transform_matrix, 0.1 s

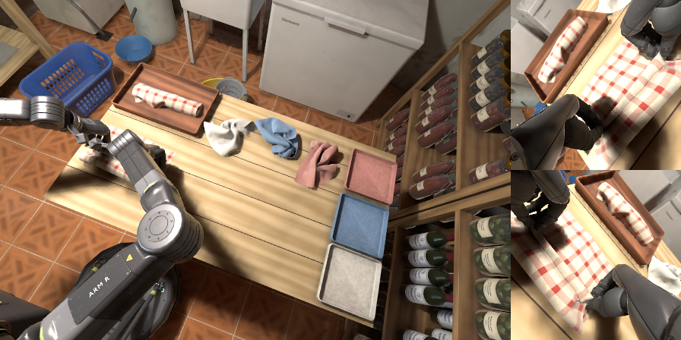R 498 -108 44, -37 -8 -93, 91 19 -38, 0, tips 14 40 125, 19 52 126, 4 49 126, -13 47 122, -28 49 110. L 508 87 46, -35 12 -93, -88 29 37, 0, tips 16 -44 122, 21 -56 125, 5 -53 124, -13 -50 122, -27 -52 109. Base. Camera 290 -490 858, 39 4 -92, 33 -94 9
right matrix: -0.209 0.905 -0.370 0.498 0.978 0.195 -0.076 -0.108 0.003 -0.378 -0.926 0.044; gripper: 0.000; thumb: 0.014 0.040 0.125; index: 0.019 0.052 0.126; middle: 0.004 0.049 0.126; ring: -0.013 0.047 0.122; little: -0.028 0.049 0.110
left matrix: -0.319 -0.881 -0.351 0.508 -0.948 0.294 0.124 0.087 -0.006 0.372 -0.928 0.046; gripper: 0.000; thumb: 0.016 -0.044 0.122; index: 0.021 -0.056 0.125; middle: 0.005 -0.053 0.124; ring: -0.013 -0.050 0.122; little: -0.027 -0.052 0.109
base: 0.000 0.000 0.000

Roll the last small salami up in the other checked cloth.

right matrix: -0.209 0.906 -0.367 0.498 0.978 0.194 -0.077 -0.108 0.002 -0.375 -0.927 0.044; thumb: 0.018 0.066 0.115; index: 0.019 0.036 0.120; middle: 0.005 0.042 0.122
left matrix: -0.317 -0.881 -0.350 0.508 -0.948 0.292 0.124 0.087 -0.007 0.371 -0.929 0.047; thumb: 0.017 -0.057 0.116; index: 0.020 -0.045 0.121; middle: 0.004 -0.051 0.122; little: -0.027 -0.053 0.109
